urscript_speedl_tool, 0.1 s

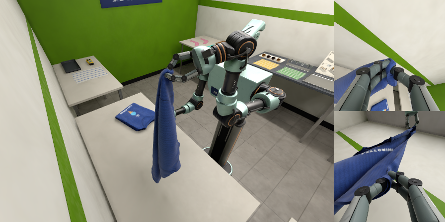R -41 667 636, -12 -54 -83, -46 -71 53, 0, tips 0 -5 146, 12 5 147, -12 4 147. L 7 237 451, -93 32 -16, -35 -71 61, 0, tips 0 7 146, 12 -6 148, -12 -6 148. Base. Camera 1895, 0 67 75, 100 0 0

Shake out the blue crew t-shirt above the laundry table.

speedl(in_tool([0.006, 0.101, -0.010, 0.12, -0.16, 0.35]), a=5) # right
rq_move(254) # right
set_thumb([0.000, 0.000, 0.000]) # right
set_index([0.000, 0.000, 0.000]) # right
set_middle([0.000, 0.000, 0.000]) # right
speedl(in_tool([0.033, -0.063, -0.030, -0.09, 0.08, 0.33]), a=5) # left
rq_move(255) # left
set_thumb([0.000, 0.000, 0.000]) # left
set_index([0.000, 0.000, 0.000]) # left
set_middle([0.000, 0.000, 0.000]) # left
set_base([0.000, 0.000, 0.00])
